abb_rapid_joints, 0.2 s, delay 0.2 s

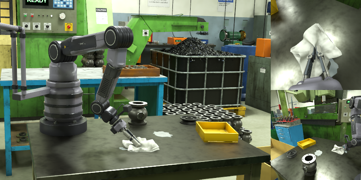R joints 19 73 134 155 71 -14, 382 -49 820, 72 17 -67, 22 -97 -1, 3. Camera 994 -1300 1274, -44 88 -18, 89 45 3
MoveAbsJ [19.2,72.9,133.8,155.1,71.4,-14.2], vmax, fine, tool0;
g_MoveTo 2.8;

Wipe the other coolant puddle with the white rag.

MoveAbsJ [25.5,71.8,129.4,153.8,66.7,-11.9], vmax, fine, tool0;
g_MoveTo 0.3;
